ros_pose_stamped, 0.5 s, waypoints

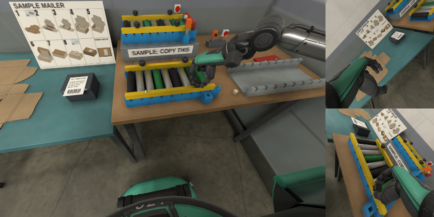R 463 -210 945, 0 0 -100, 79 62 1, 21, tips 15 25 124, 24 60 125, 6 62 126, -10 43 56, -22 42 51. L 274 560 1063, 1 0 -100, -98 19 -1, 46, tips 15 -16 124, 24 -78 126, 7 -77 125, -10 -40 66, -22 -39 59. Base. Head -10 45. Camera 151 -14 1244, 57 -12 -81, -17 -98 3
right_pose: {position: {x: 0.4628, y: -0.2102, z: 0.9445}, orientation: {x: 0.437, y: 0.899, z: 0.002, w: 0.001}}
right_gripper: {position: 0.0209}
right_thumb: {thumb_x: 0.0150, thumb_y: 0.0250, thumb_z: 0.1242}
right_index: {index_x: 0.0238, index_y: 0.0597, index_z: 0.1251}
right_middle: {middle_x: 0.0057, middle_y: 0.0620, middle_z: 0.1255}
right_ring: {ring_x: -0.0100, ring_y: 0.0429, ring_z: 0.0559}
right_little: {little_x: -0.0218, little_y: 0.0417, little_z: 0.0507}
left_pose: {position: {x: 0.2738, y: 0.5595, z: 1.0627}, orientation: {x: -0.635, y: 0.773, z: -0.004, w: 0.002}}
left_gripper: {position: 0.0461}
left_thumb: {thumb_x: 0.0152, thumb_y: -0.0163, thumb_z: 0.1243}
left_index: {index_x: 0.0244, index_y: -0.0777, index_z: 0.1258}
left_middle: {middle_x: 0.0065, middle_y: -0.0770, middle_z: 0.1251}
left_ring: {ring_x: -0.0097, ring_y: -0.0400, ring_z: 0.0660}
left_little: {little_x: -0.0216, little_y: -0.0387, little_z: 0.0593}
base: {forward: 0.0000, left: 0.0000, turn_left: 0.000}
head: {pan: -0.174, tilt: 0.784}

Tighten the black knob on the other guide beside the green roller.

right_pose: {position: {x: 0.4627, y: -0.2111, z: 0.9442}, orientation: {x: 0.520, y: 0.854, z: -0.002, w: -0.002}}
right_gripper: {position: 0.0058}
right_thumb: {thumb_x: 0.0186, thumb_y: 0.0556, thumb_z: 0.1132}
right_index: {index_x: 0.0213, index_y: 0.0447, index_z: 0.1191}
right_middle: {middle_x: 0.0052, middle_y: 0.0450, middle_z: 0.1176}
right_ring: {ring_x: -0.0102, ring_y: 0.0432, ring_z: 0.0559}
right_little: {little_x: -0.0214, little_y: 0.0416, little_z: 0.0509}
left_pose: {position: {x: 0.2740, y: 0.5591, z: 1.0629}, orientation: {x: -0.635, y: 0.773, z: -0.004, w: 0.003}}
left_gripper: {position: 0.0458}
left_thumb: {thumb_x: 0.0154, thumb_y: -0.0169, thumb_z: 0.1243}
left_index: {index_x: 0.0244, index_y: -0.0778, index_z: 0.1258}
left_middle: {middle_x: 0.0065, middle_y: -0.0769, middle_z: 0.1251}
left_ring: {ring_x: -0.0097, ring_y: -0.0400, ring_z: 0.0659}
left_little: {little_x: -0.0213, little_y: -0.0388, little_z: 0.0586}
head: {pan: -0.177, tilt: 0.784}
